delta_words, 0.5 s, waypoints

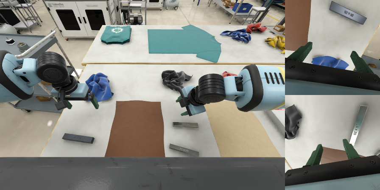R 186 457 283, -12 95 27, 25 30 -92, 58. L -262 415 263, 0 100 0, -100 0 0, 110. Base. Head 0 52. Camera 1361, 0 79 62, 100 0 0

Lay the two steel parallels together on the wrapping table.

R right 27 down 7 near 56 tipnear 17 cw 17 tipright 5 B500500500 E500500
